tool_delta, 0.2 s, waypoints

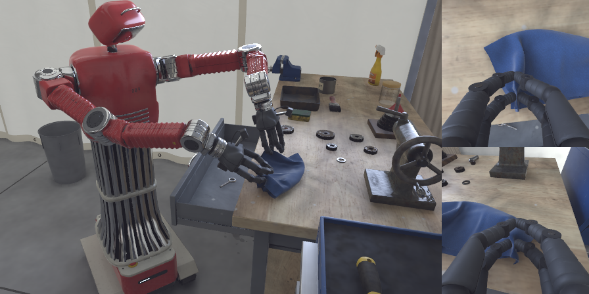R 137 530 879, 87 50 -4, -4 -1 -100, 0, tips 18 -4 148, 18 6 149, -18 4 146, -18 -13 147. L 195 541 1059, 31 94 -12, -37 0 -93, 0, tips 18 3 147, 18 -7 148, -18 -5 146, -18 10 147. Camera 744, 0 45 89, 100 -1 0

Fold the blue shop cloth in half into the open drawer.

R489500507501500500500t500518490i500473484m500478488r500524489 L494506521501500499500t500481490i500529483m500523487r500475487
